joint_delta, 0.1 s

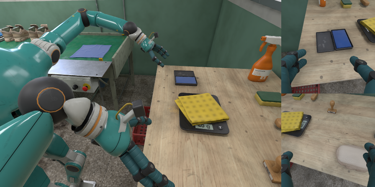R joints 90 65 -36 117 -117 86 -42, 590 -149 151, 67 21 -71, 31 -95 1, 126, tips 0 -84 140, 12 82 142, -12 82 142. L joints 8 106 13 107 -98 35 -64, 584 439 88, 76 -10 -64, -14 -99 -1, 94, tips 0 56 146, 12 -55 147, -12 -55 147. Torso joints 405. Camera 601 -351 464, -15 78 -61, 99 16 -3

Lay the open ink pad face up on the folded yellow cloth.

R498499499500499498500500t500499500i500500500m500501500 L609476406502472532517501t500500500i500500500m500500500 T501
